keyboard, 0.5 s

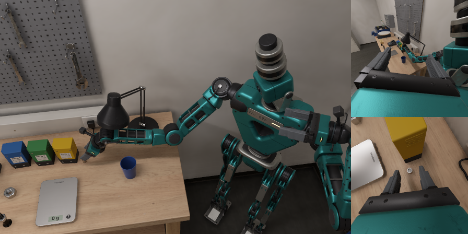R -433 1267 848, -62 78 8, 13 0 99, 50. L 347 775 635, -91 12 39, 41 19 89, 94. Camera 1346, 0 76 65, 100 0 0

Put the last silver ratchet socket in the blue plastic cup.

R> a12 f43 s1
